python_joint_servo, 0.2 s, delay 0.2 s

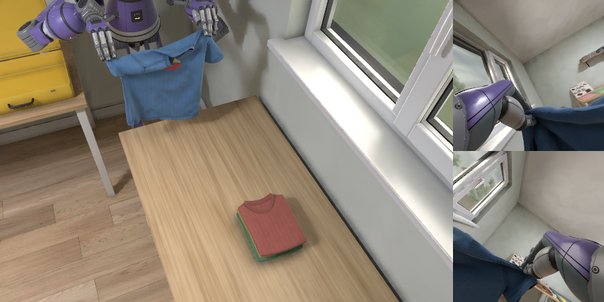R joints 91 54 -47 123 19 -70 58, 599 -198 1252, 75 0 -66, 66 0 75, 0, tips 13 45 124, 22 50 126, 3 52 127, -13 47 121. L joints 77 20 -24 122 0 -85 39, 601 134 1261, 76 -5 -64, -64 -13 -75, 0, tips 16 -38 125, 21 -52 126, 7 -50 125, -12 -47 122. Torso joints 455. Base. Camera 1665 -277 2013, -57 27 -77, 40 92 3
right.servo_j([1.591, 0.934, -0.813, 2.146, 0.328, -1.227, 1.018])
right.gripper.move(0.000)
right.move_thumb(0.013, 0.045, 0.124)
right.move_index(0.022, 0.050, 0.126)
right.move_middle(0.003, 0.052, 0.127)
right.move_ring(-0.013, 0.047, 0.121)
left.servo_j([1.341, 0.356, -0.427, 2.128, 0.008, -1.487, 0.680])
left.gripper.move(0.000)
left.move_thumb(0.016, -0.038, 0.125)
left.move_index(0.021, -0.052, 0.126)
left.move_middle(0.007, -0.050, 0.125)
left.move_ring(-0.012, -0.047, 0.122)
torso.move(0.455)
base.move(0.000, 0.000, 0.000)

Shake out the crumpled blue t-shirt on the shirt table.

right.servo_j([1.591, 0.933, -0.814, 2.142, 0.328, -1.225, 1.017])
right.move_thumb(0.021, 0.080, 0.103)
right.move_index(0.018, 0.028, 0.114)
right.move_middle(0.005, 0.038, 0.119)
right.move_ring(-0.013, 0.048, 0.122)
left.servo_j([1.341, 0.356, -0.428, 2.124, 0.008, -1.485, 0.680])
left.move_thumb(0.020, -0.078, 0.103)
left.move_index(0.019, -0.026, 0.113)
left.move_middle(0.005, -0.040, 0.119)
base.move(-0.027, -0.005, 0.001)
